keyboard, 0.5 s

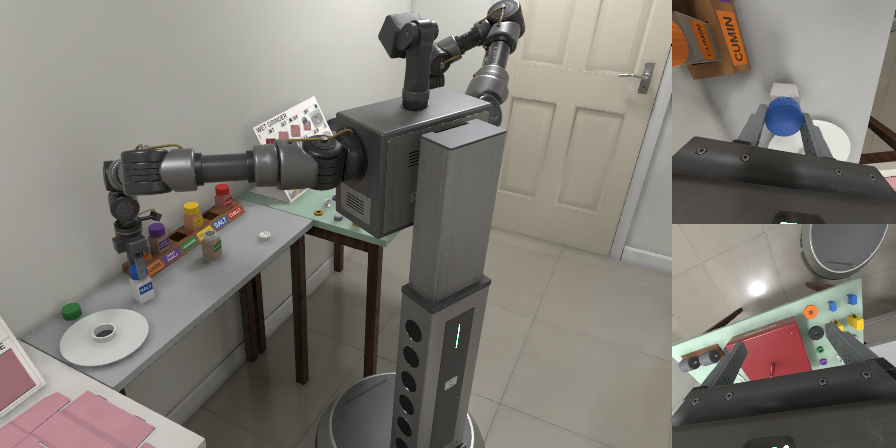R 301 734 1793, 0 100 0, -59 0 -81, 110. L -539 898 1273, 0 100 0, 63 0 -78, 46. Base. Camera 996, 0 51 86, 100 0 0

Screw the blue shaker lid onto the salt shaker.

L> z10
